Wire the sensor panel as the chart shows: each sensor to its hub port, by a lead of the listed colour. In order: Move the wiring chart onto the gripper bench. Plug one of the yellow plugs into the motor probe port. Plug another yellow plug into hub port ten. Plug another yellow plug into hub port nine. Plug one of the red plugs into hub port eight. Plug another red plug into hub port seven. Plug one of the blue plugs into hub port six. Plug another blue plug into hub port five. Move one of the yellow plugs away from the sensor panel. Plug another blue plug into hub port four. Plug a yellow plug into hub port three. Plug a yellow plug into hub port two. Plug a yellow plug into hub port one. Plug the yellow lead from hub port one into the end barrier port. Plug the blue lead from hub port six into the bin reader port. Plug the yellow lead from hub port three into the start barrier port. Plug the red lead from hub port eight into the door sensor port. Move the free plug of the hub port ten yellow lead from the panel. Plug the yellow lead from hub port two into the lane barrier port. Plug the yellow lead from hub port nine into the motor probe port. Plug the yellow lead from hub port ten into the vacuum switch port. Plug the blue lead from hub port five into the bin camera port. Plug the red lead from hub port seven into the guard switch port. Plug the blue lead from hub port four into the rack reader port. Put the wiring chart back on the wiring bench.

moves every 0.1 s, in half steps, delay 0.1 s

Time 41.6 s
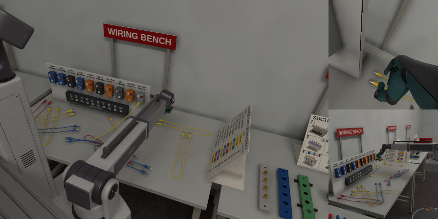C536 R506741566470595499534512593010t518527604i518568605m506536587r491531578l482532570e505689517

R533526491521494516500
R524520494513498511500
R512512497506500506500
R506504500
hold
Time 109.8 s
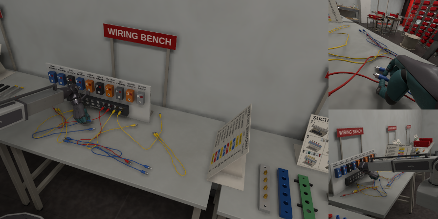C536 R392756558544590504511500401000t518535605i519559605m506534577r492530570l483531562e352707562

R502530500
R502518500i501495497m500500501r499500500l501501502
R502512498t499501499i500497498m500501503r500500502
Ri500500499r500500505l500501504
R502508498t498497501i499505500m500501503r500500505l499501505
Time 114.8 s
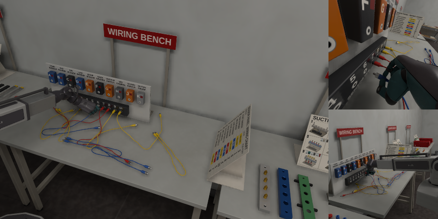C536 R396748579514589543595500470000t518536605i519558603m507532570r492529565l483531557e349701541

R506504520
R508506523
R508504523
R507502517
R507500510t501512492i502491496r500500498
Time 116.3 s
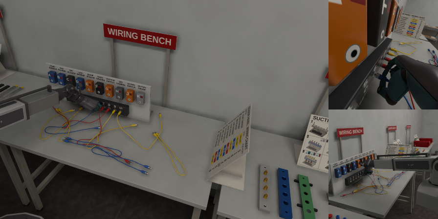C536 R398748586514589544595500470000t517537604i521558604m507532570r492529565l483531557e351701548

hold
hold
hold
hold
hold
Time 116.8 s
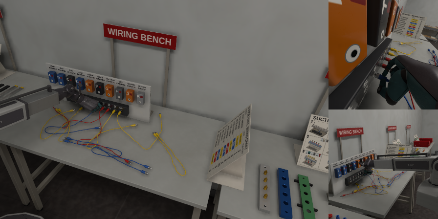C536 R398748586514589544595500470000t517537604i521558604m507532570r492529565l483531557e351701548

hold
Rt503512492
hold
hold
R503500508
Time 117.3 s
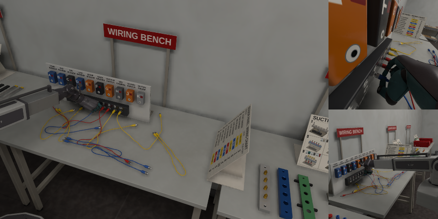C536 R398748586514589544595500470000t517537604i521558604m507532570r492529565l483531557e351701548

R503500510
hold
hold
hold
hold
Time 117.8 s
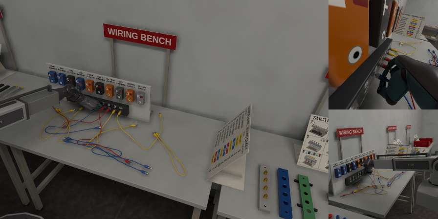C536 R398747586514589544595500470000t517537604i521558604m507532570r492529565l483531557e351701548

hold
hold
Rt504512492i500491496
hold
hold
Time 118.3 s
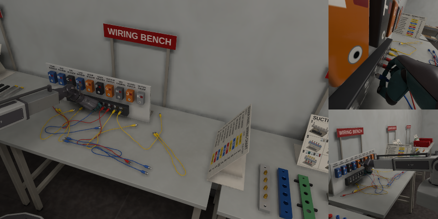C536 R398747587514589544595500470000t517537604i520558604m507532570r492529565l483531557e351701548

hold
hold
hold
hold
R504502506t503514490i502490495
R505502508t504518487i503486492
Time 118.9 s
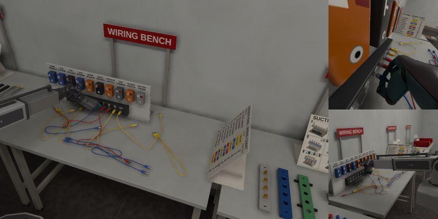C536 R398747587514589544596500470000t518537604i519558604m507532570r492529565l483531557e351701548

R505500512t504519486i503486491
R503500514t504520486i503485491
R505502518
R507502517
hold
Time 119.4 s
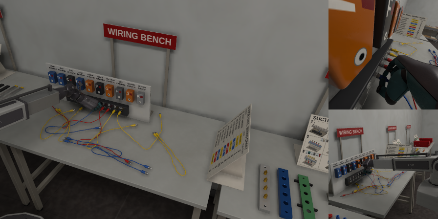C536 R398747588514589543595500470000t518537605i519558604m507532570r492529565l483531557e352701550

hold
hold
hold
R502504506
R502504500
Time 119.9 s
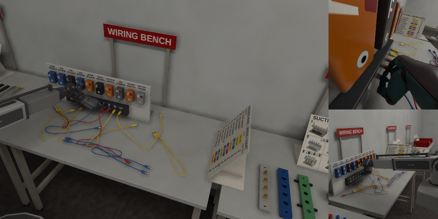C536 R398747588514589544595500470000t517537604i519558604m507532570r492529565l483531557e352701550

R500504498
R500504498t503515489i502488493l501500500
Rt500506497i500496498r500500499l500499500
Rt499500500i499500500r500500501l500500501
Rt498499499i499501500r500500501l500500501
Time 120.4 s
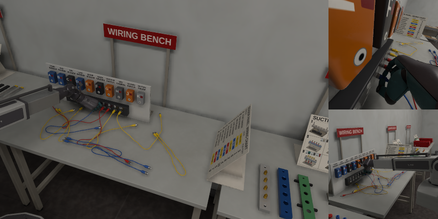C536 R398747588514589544596500471000t519537605i520558604m507532570r492529564l484531556e352701549

Rt499498500i500501500r499500500
R500502500i500501501r500500499
R500500496t500496501i500503501
R497494488t500494500i499508502m500500504r500500503l500500503
R496486478t500493499i499511501m500502510r499501505l500500505
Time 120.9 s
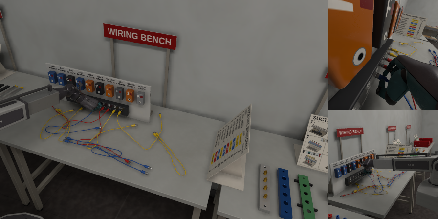C536 R398747587514589543596500471000t518533605i519561605m507532570r492529565l483531557e352701549

R493476464i499507500m500502511r499501505l499501510
R488468453i499502500m499502510l500500506
R487466441498494504500m499503507r500501503l500500503
R489472435495484508500m500501503r500501503l500500505
R499486432491470513500m500501503r500501503l500501506
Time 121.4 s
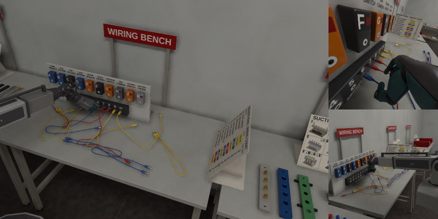C536 R395740575511590543596501474010t518527604i517569606m506535584r492530573l482531565e349695538

R509496429489458517500m500501502r500501503
R512504423489452517500m500501502r500501503
R512506421491448515500
R512506421493446513500
R512506421495444508500
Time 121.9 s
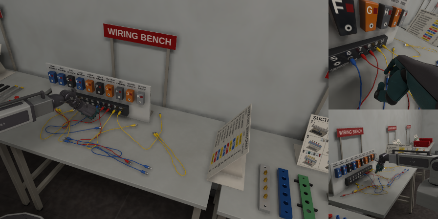C536 R395740555483593533598513513010t518527604i517569606m506536586r492532578l482532570e359689515

R510508423498442506500
R508510423502442504500
R508514425506442502500
R506516427508442499500
R507516429512442497500
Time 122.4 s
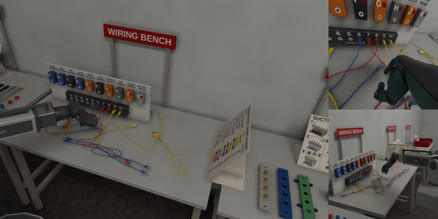C536 R397743534466592521578515561010t518527604i517569606m506536586r492532578l482532570e373691492

R507516431516446497500
R503518440516454497500
R502518452514464497500
R503514466512474499500
R502510478508482499500
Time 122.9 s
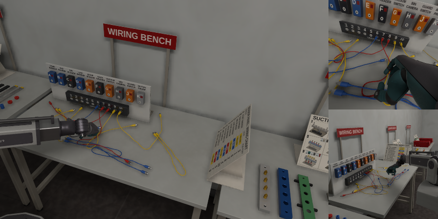C536 R397746518461590518546502589010t518527604i517569606m506536586r492532578l482532570e384697474

R501506490504492500500
hold
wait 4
R500500502
hold
hold
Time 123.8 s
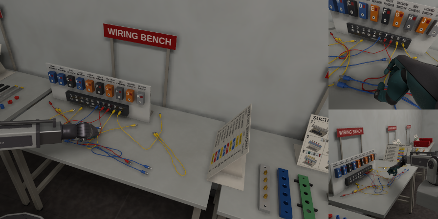C536 R398747516460590519541499591010t518527604i517569606m506536586r492532578l482532570e386700470

hold
B497503500
B489511500
B480520500
B475525501
B474525501
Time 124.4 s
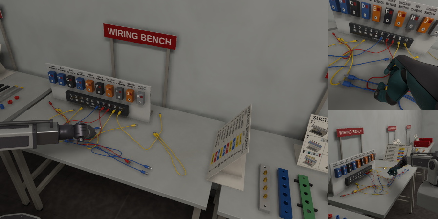C536 R392748515460590519541500591010t518527604i517569606m506536586r492532578l482532570e380700469

B479520500
B489511500
hold
hold
hold
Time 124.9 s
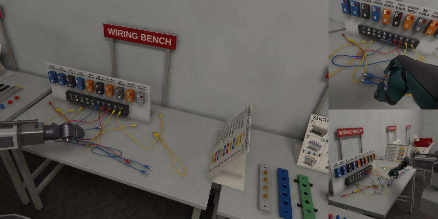C536 R379747513460590519541499591010t518527604i517569606m506536586r492532578l482532570e369700468

hold
R498500500
hold
hold
R492510505500498500500
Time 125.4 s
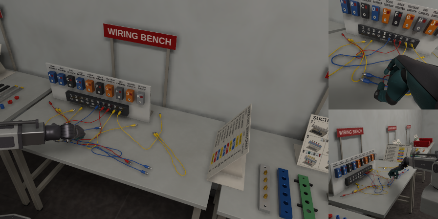C536 R379747513460590519541499591010t518527604i517569606m506536586r492532578l482532570e368700467

R481520508500496500500
R469530512500492500500
R459538515500490500500
R455540514500488500500
R459536511500490500500
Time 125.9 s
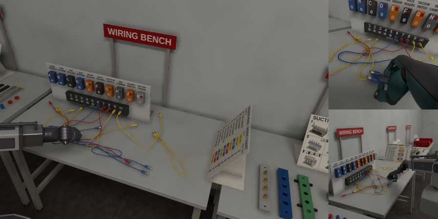C536 R372755515459590516535499594010t518527604i517569606m506536586r492532578l482532570e364705469

R475530508
R488526505498498500500
R496522502
R500518502
R502512502
